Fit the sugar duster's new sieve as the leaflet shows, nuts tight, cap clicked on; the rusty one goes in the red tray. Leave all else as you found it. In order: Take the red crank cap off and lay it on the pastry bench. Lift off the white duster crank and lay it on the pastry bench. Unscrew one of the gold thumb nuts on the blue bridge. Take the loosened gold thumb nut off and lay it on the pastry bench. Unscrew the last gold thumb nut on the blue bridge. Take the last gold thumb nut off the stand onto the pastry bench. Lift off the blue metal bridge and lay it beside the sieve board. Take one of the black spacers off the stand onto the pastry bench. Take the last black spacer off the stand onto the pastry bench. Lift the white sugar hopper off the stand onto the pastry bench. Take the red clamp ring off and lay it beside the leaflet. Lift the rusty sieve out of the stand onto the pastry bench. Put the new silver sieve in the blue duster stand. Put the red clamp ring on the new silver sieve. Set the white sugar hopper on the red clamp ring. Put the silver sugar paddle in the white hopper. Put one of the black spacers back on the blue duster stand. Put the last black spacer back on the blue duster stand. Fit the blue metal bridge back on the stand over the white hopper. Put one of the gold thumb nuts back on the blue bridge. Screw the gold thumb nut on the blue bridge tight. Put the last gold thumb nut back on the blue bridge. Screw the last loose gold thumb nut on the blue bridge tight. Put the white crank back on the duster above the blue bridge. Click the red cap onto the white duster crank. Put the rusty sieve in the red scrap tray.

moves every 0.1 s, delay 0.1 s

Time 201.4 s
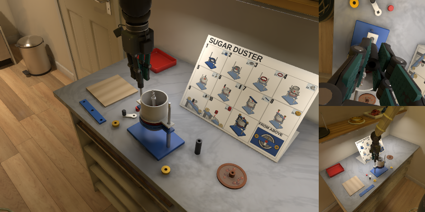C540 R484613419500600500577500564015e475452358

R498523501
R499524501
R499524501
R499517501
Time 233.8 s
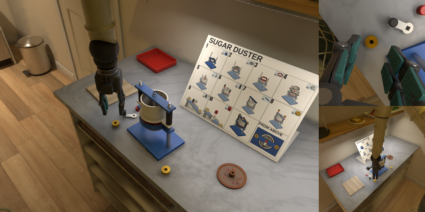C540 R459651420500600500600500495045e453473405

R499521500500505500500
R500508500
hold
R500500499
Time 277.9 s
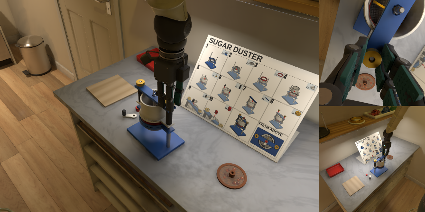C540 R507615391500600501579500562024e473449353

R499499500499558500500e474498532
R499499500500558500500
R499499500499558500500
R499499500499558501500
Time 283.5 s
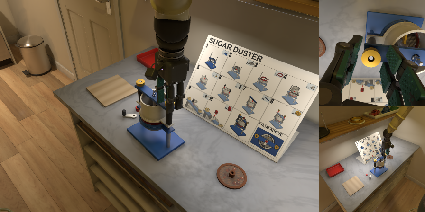C540 R507615391500600500433500575040e494458326

R499499501500442500500
R499499500500455500500
R499500500500479500500
hold
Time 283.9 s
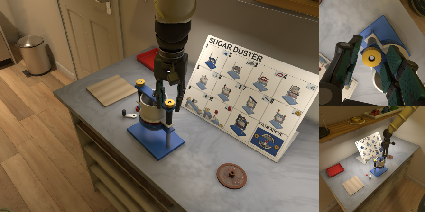C540 R507615391500600500402500522040e502465315

R499500501500500500500
R499499500
hold
R500500500500500500477
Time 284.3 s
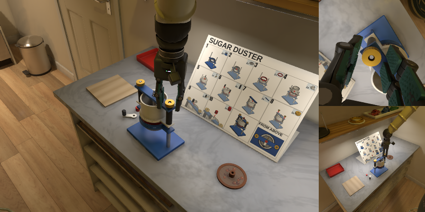C540 R507615391500600500402500521040e503465314

hold
hold
hold
hold
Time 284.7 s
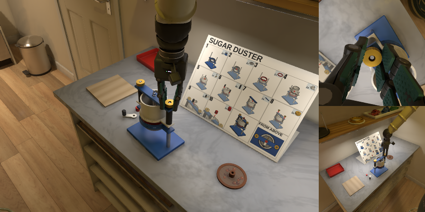C540 R507615392500600500402500521024e503465314

hold
R499499499500514500500
R499499499500537500490
R499499499500553500500
R498499500499559500500
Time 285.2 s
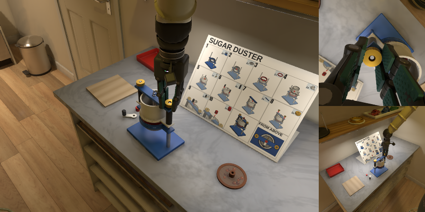C540 R508615392500600501415499553024e496459323

R498499500499560500500
R498499500499559500500
R498499500499559500500
R498499500499559500500
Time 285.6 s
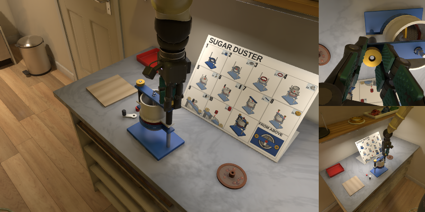C540 R508615391500600500488499599024e484452339

R498499500499559500500
R498499500499559500500
R498499501499559500500e472495536
R498499501499559500500
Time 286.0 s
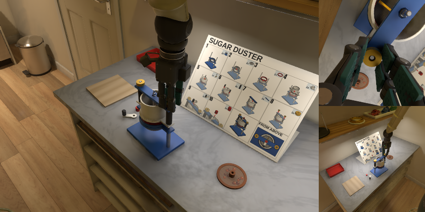C540 R508616391500600501561500579024e476449349

R498499501499558500500
R498499501499559500500
R498500501499559500500
R498500501500558500500
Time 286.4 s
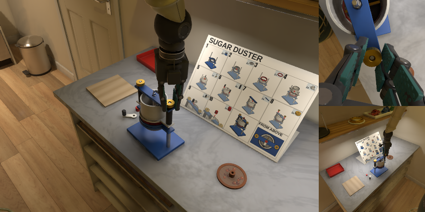C540 R507616391500600500600500491024e464449366

R499500501500558500500e473505533
R499499501499559500500
R499499501499559500500
R499499501500559500500
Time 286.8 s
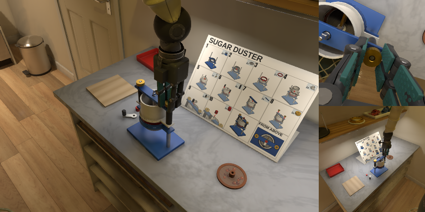C540 R507616391500600500556500417024e452451380

R499499501500558500500
R500499501500558500500
R500499500499558500500
R500499500499558500500e466525542
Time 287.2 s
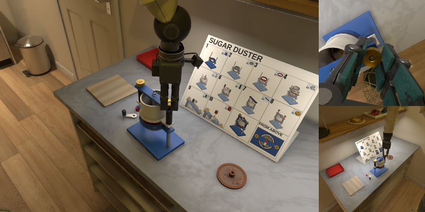C540 R507616391500600500472500404024e440458396

R500499500500558500500
R499499500499558500500e469529538
R499499500499558500500
R499499499499557500500e475529530
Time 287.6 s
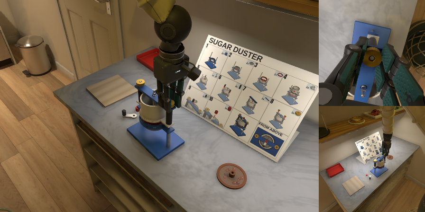C540 R507616392500600501408500461024e428469411

R499499499499556500500
R499499499499554500500e481527523
R499499499499546500500
R499499499499527500500
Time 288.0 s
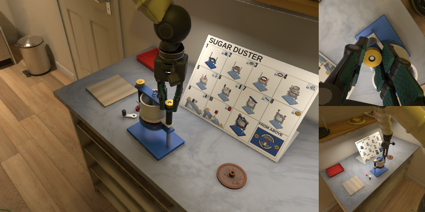C540 R507616392500600501409500541024e421479420

hold
hold
R499499500500500500516
hold
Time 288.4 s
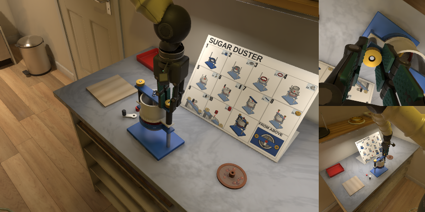C540 R508616392500600500416500554024e420480421

hold
hold
R499500499500499500500
R499500499500484500500e503496496
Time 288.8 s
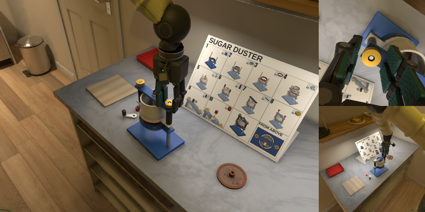C540 R507616392500600500416500554040e420480421

R499500500499462500500
R500500500499450500500
R500499500500445500500e519476478
R500500499500444501500
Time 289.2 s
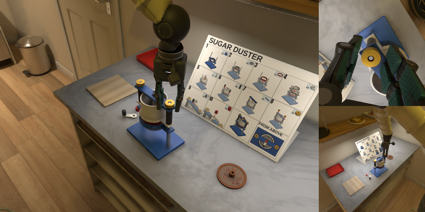C540 R507616391500600500400500500040e426472414

R500500499500443500500e523475473
R500499500500442500500
R499499500500441500500
R500499500500441500500
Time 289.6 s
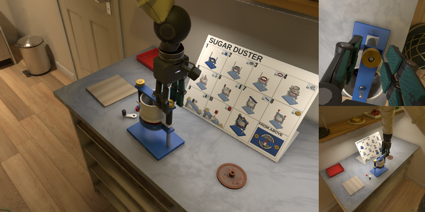C540 R507616391500600500436500423040e437461400

R500499500500442500500e529479465
R500499500500442500500
R499499500500442500500
R499499500500442500500
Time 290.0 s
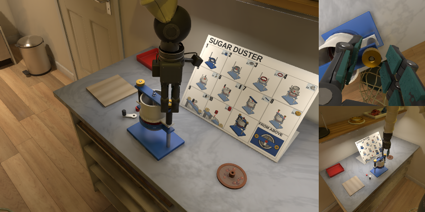C540 R507616391500600500519500402040e450452384

R500499500500442500500
R500500500500442500500e524493471
R499500501500442500500
R499499501500442500500
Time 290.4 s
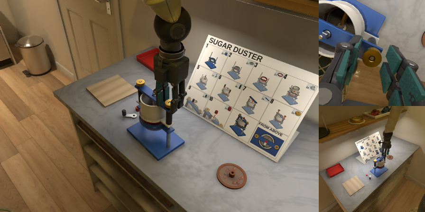C540 R507616391500600500588500453040e461449370

R499499500500442500500
R500500499500443500500
R500500500500442500500
R500500501500442500500
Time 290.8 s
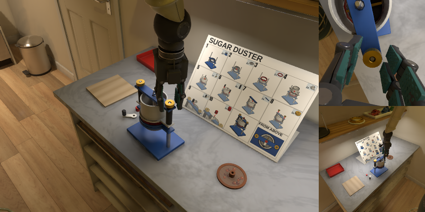C540 R507616391500600500596500528040e468448360

R499500500500442500500e520503474
R499499500500442500500
R499499500500442500500
R500499500500442500500
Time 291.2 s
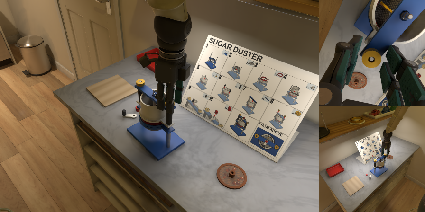C540 R507616392500600500539500592040e477450348

R500500500500442500500
R500500500500442500500e528514464
R499500500500443500500
R499500500500443500500
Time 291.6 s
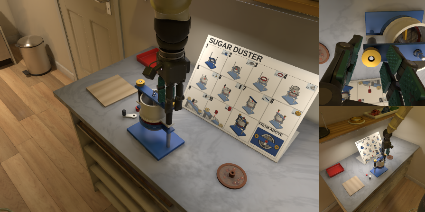C540 R507616392500600500444500583040e493457328

R499500500501442500500
R500500499500453500500
R500500500500476500500
hold
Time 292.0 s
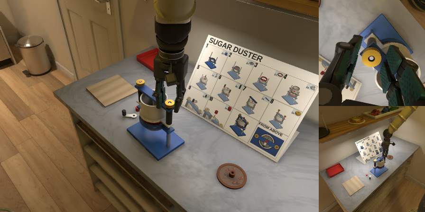C540 R508616391500600500403500523040e502465315

hold
R497498500500500500500
R499499499
hold
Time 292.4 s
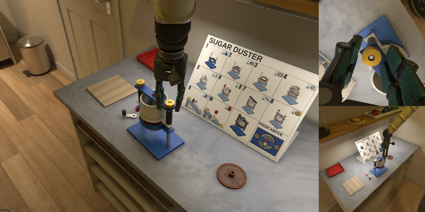C540 R507615392500600500402500521040e502465315

R500501500500500500477
hold
hold
hold
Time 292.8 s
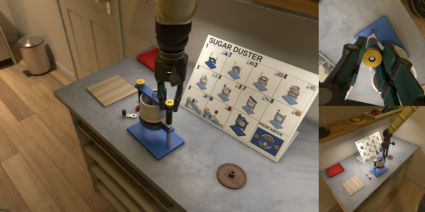C540 R507616391500600500402500521025e502465315

R499499500500512500500
R498499500500535500500
R498499500499552500490
R498499500499558500500
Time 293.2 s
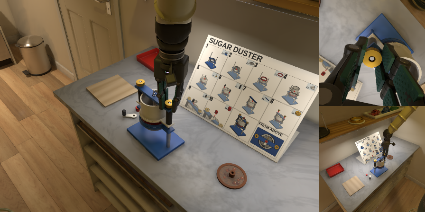C540 R507616391500600501410500543024e499462319

R498499500499559500500
R498499500499559500500
R498499500499559500500e468484542
R498499500499559500500
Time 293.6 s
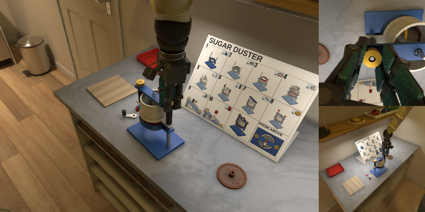C540 R508616391500600501486499599024e484452340

R498499500499559500500
R499499500499559500500
R499499501499559500500
R499499501499559500500
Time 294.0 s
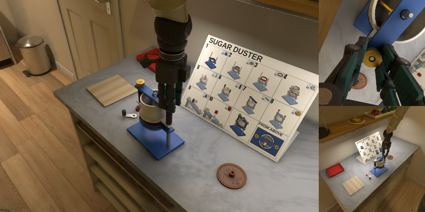C540 R507616391500600501568499573024e473449353

R499499501499559500500
R499499501499559500500e474500532
R499499501499558500500
R499499501500558500500
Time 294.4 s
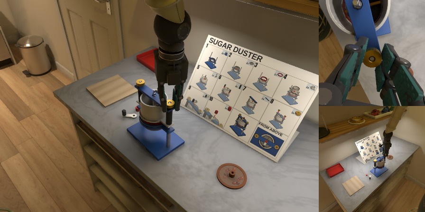C540 R507616391500600500600500493024e463449366

R499499501500558500500e475504532
R499499501500558500500
R499499501500558500500
R499499500500558500500e470511536
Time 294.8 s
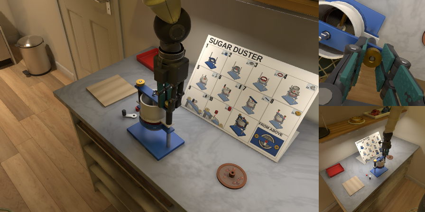C540 R507616391500600500558500418024e453451380

R499499500500558500500
R499498500500559500500
R500498500500558500500
R500498500500558500500e466525540
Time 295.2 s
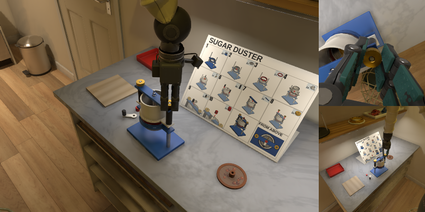C540 R507616391500600500484500401024e444456392

R499499500499558500500
R499499500499559500500
R499499500499558500500
R499499500499556500500e475528529
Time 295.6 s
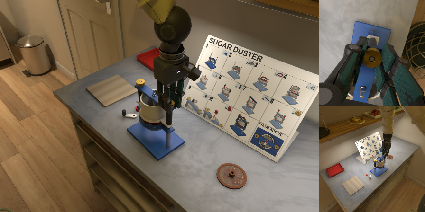C540 R507616391500600501409500460024e428470411

R499499500499555500500
R499499500499554500500e481526523
R499499500500549500500
R499498500500529500500e491513510
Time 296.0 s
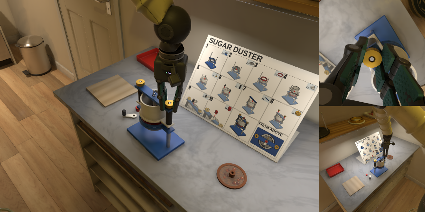C540 R507616391500600500405500531024e422478419

R499498500500509500500
hold
hold
R499498501500500500516
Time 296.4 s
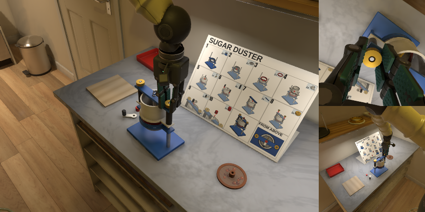C540 R507616391500600500416500554024e420482422

hold
R499498500500499500500
hold
R500501499500494500500
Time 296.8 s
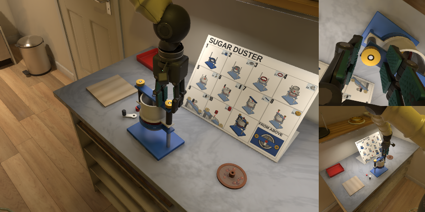C540 R507616392500600500416500554040e419481422

R500501500500475500500
R500500500500456500500e513483486
R500499499500447500500
R499499499500445500500
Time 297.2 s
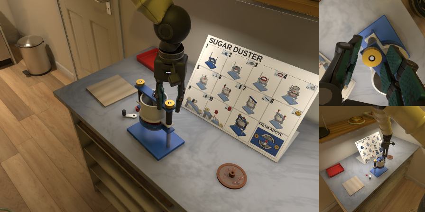C540 R507616392500600500400500501040e424475416

R499499499500444500500e520475475
R500499499500443500500
R500500500499441500500
R500499500500441500500
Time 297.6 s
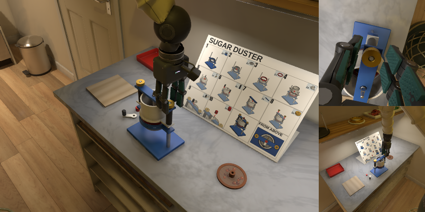C540 R507616391500600500426500432040e431466407

R499499500500442500500e528477465
R499500500500442500500
R499500500500441500500
R500499500500442500500
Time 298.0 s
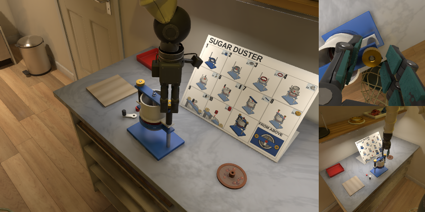C540 R507616391500600500506500400040e444456391

R500499500500442500500e525489468
R499500500500442500500
R499500500500442500500
R499499500500442500500
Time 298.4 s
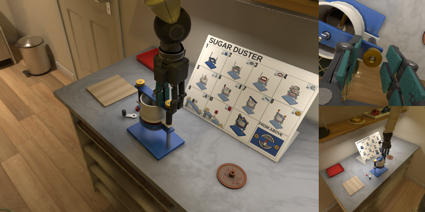C540 R507616391500600500581500441040e456451376

R500499500500442500500
R500500500500442500500
R499500501500442500500e521499474
R500500500500442500500
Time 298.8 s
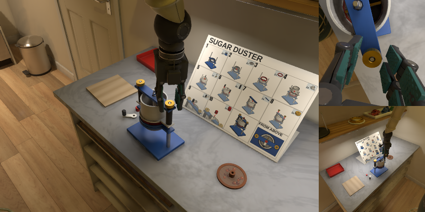C540 R507616391500600500593500537040e469449360

R500499500500442500500
R499499499500442500500
R499499499500443500500e521504472
R499500500500443500500
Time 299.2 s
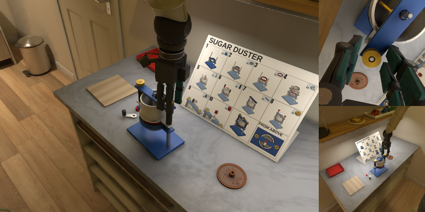C540 R507616391500600500531500595040e478450347

R499500501500442500500
R499500500500441500500
R500499499501442500500e528514463
R500499500501443500500
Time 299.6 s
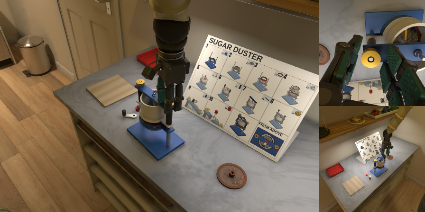C540 R507616391500600500446500584040e490455332

R499500500500442500500
R499500500500444500500
R500500500500462500500
R500500500500485500500
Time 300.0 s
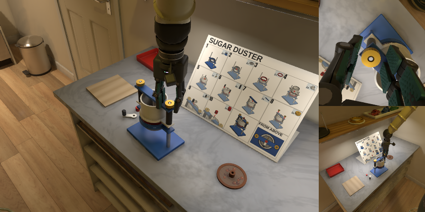C540 R507616391500600500403500523040e502464316

hold
hold
hold
hold
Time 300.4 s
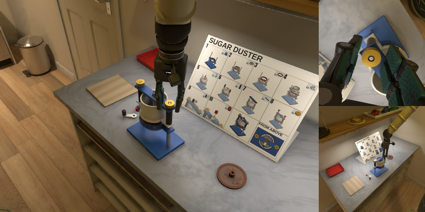C540 R507616392500600500402500521040e502465316

R500500500500500500477
hold
hold
hold
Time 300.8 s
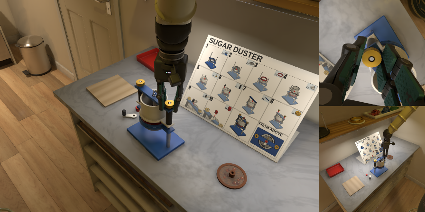C540 R507616391500600500402500521025e502464316

hold
hold
R499499500500509500500
R499499500500532500490
R499499500500551500500
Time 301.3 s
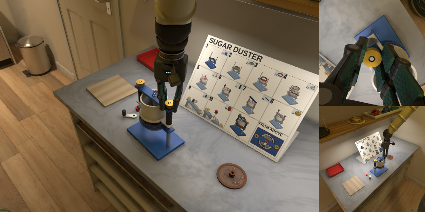C540 R507616391500600500405500532024e499462320

R499499501499558500500
R499499500499559500500
R499499500499559500500
R499500500499559500500
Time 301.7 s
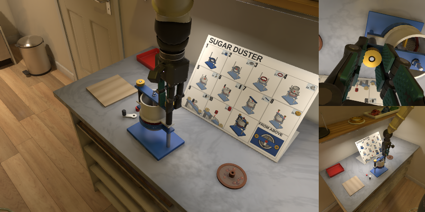C540 R507616391499600501453499588024e490455332

R498499500499558500500
R498499500499558500500e470491538
R498499500499558500500
R499499500499558500500
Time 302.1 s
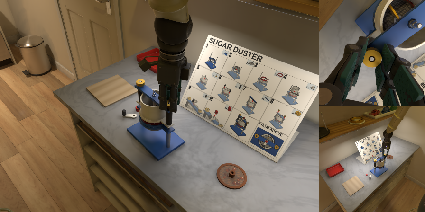C540 R507616391500600501549499587024e476449351

R499499500499558500500
R499500500499559500500
R499500500499558501500
R499500501499558501500
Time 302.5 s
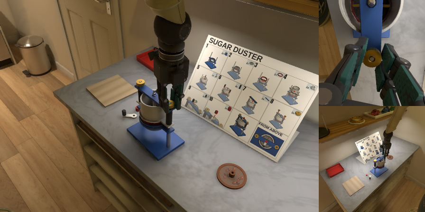C540 R507616391500600501599499517024e467449363

R499500500499558501500e473504534
R499500500499558501500
R498500501499558501500
R498500501499559501500
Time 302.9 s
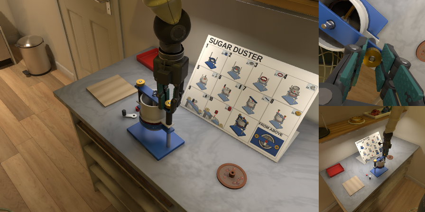C540 R507616391501600501576500435024e456451377

R499500500500558501500
R499500500500558500500
R499499500500558500500e468518541
R499499500500558500500
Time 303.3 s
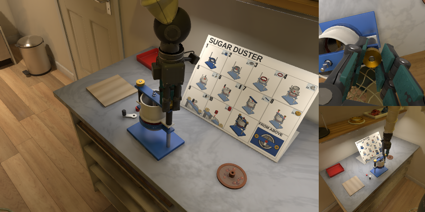C540 R507616391500600500498500400024e443456393

R499499500500558500500
R499499500500558500500
R499499500500559500500e470529535
R499499500500558500500
